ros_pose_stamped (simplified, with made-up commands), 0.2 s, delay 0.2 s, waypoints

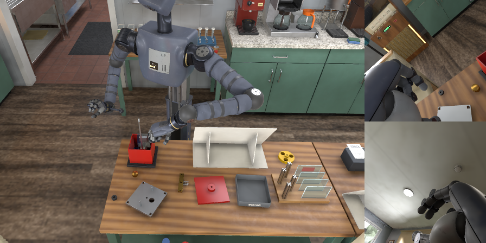R 359 -304 1012, 99 17 1, -2 3 100, 26, tips 15 26 124, 24 68 125, 7 67 125, -10 40 66, -21 40 59. L 478 187 1117, 5 -13 -99, -37 92 -14, 30, tips 15 -16 124, 15 -77 126, 6 -43 74, -10 -41 66, -22 -39 60. Base. Camera 1239 666 2000, -69 -32 -65, -44 90 1
right_pose: {position: {x: 0.3587, y: -0.3037, z: 1.0124}, orientation: {x: 0.444, y: 0.545, z: 0.537, w: 0.467}}
right_gripper: {position: 0.0265}
right_thumb: {thumb_x: 0.0153, thumb_y: 0.0262, thumb_z: 0.1244}
right_index: {index_x: 0.0237, index_y: 0.0680, index_z: 0.1254}
right_middle: {middle_x: 0.0066, middle_y: 0.0674, middle_z: 0.1252}
right_ring: {ring_x: -0.0101, ring_y: 0.0401, ring_z: 0.0658}
right_little: {little_x: -0.0215, little_y: 0.0395, little_z: 0.0590}
left_pose: {position: {x: 0.4778, y: 0.1874, z: 1.1166}, orientation: {x: -0.188, y: 0.980, z: -0.069, w: 0.013}}
left_gripper: {position: 0.0299}
left_thumb: {thumb_x: 0.0152, thumb_y: -0.0156, thumb_z: 0.1245}
left_index: {index_x: 0.0153, index_y: -0.0774, index_z: 0.1255}
left_middle: {middle_x: 0.0061, middle_y: -0.0435, middle_z: 0.0744}
left_ring: {ring_x: -0.0099, ring_y: -0.0406, ring_z: 0.0662}
left_little: {little_x: -0.0216, little_y: -0.0394, little_z: 0.0600}
base: {forward: 0.0000, left: 0.0000, turn_left: 0.000}

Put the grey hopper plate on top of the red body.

right_pose: {position: {x: 0.3591, y: -0.3032, z: 1.0122}, orientation: {x: 0.446, y: 0.544, z: 0.536, w: 0.468}}
right_gripper: {position: 0.0269}
right_thumb: {thumb_x: 0.0157, thumb_y: 0.0258, thumb_z: 0.1244}
right_index: {index_x: 0.0238, index_y: 0.0681, index_z: 0.1254}
right_ring: {ring_x: -0.0102, ring_y: 0.0411, ring_z: 0.0644}
right_little: {little_x: -0.0213, little_y: 0.0395, little_z: 0.0587}
left_pose: {position: {x: 0.4775, y: 0.1872, z: 1.1169}, orientation: {x: -0.192, y: 0.979, z: -0.070, w: 0.012}}
left_gripper: {position: 0.0306}
left_thumb: {thumb_x: 0.0152, thumb_y: -0.0154, thumb_z: 0.1247}
left_index: {index_x: 0.0152, index_y: -0.0776, index_z: 0.1255}
left_middle: {middle_x: 0.0060, middle_y: -0.0433, middle_z: 0.0740}
left_ring: {ring_x: -0.0099, ring_y: -0.0397, ring_z: 0.0660}
left_little: {little_x: -0.0214, little_y: -0.0390, little_z: 0.0599}
base: {forward: 0.0161, left: -0.0014, turn_left: -0.181}
